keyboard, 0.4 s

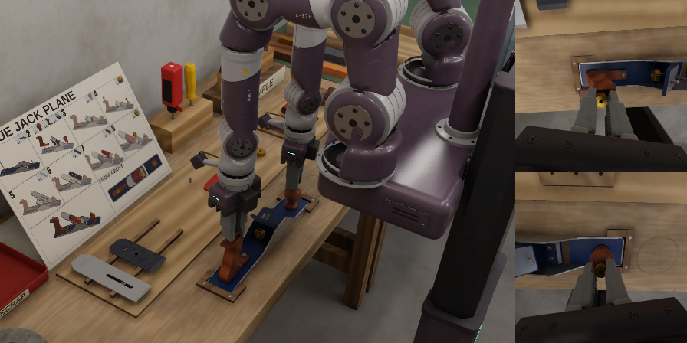R 130 901 1197, -1 100 0, 32 0 95, 17. L -4 861 972, -1 100 0, 70 0 71, 17. Base. Camera 1836, 3 59 81, 100 -5 0

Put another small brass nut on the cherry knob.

R> d1 f7 x6 L> x5
